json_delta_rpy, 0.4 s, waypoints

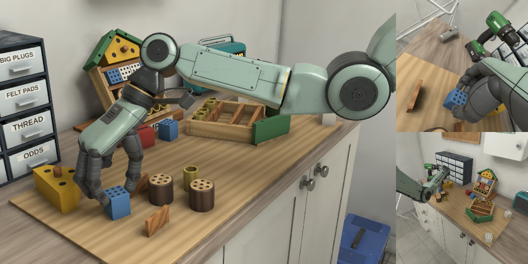R 612 403 62, 0 0 -100, 23 97 0, 36, tips 19 27 148, 31 83 150, 8 83 150, -13 48 80. Base. Camera 61 805 469, 60 -69 -40, -76 -65 0

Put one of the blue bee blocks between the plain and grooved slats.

{"arm": {"position": {"x": -0.2, "y": -1.2, "z": 20.9}, "grip": 0.16, "thumb": {"thumb_x": 0.9, "thumb_y": 16.1, "thumb_z": -3.8}, "index": {"index_x": -1.1, "index_y": -7.3, "index_z": -1.8}, "middle": {"middle_x": 0.0, "middle_y": -7.0, "middle_z": -2.6}, "ring": {"ring_x": 0.0, "ring_y": 0.0, "ring_z": -4.0}}, "base": {"forward": -0.1, "left": 0.0, "turn_left": 0.0}}
